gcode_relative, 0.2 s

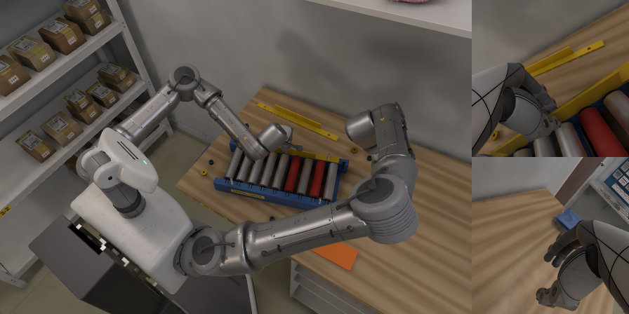R 633 -459 185, 0 0 -100, 33 -95 0, 43, tips 14 21 134, 25 81 135, 7 80 135, -11 44 71. L 606 -106 87, 0 0 -100, -95 -32 0, 0, tips 17 -43 134, 23 -57 134, 8 -57 135, -11 -44 68. Base. Camera -41 -505 1103, 41 43 -80, 59 -80 -12

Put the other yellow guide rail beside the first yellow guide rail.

T1 G91 G1 X0.0 Y0.0 Z0.0 A0.0 B0.0 C0.0 S42.8
T2 G91 G1 X0.2 Y-0.3 Z1.2 A0.0 B0.0 C0.0 S0.1
T2 M100 (index) -0.9 1.3 -0.9
T2 M100 (ring) 0.0 0.0 -2.1
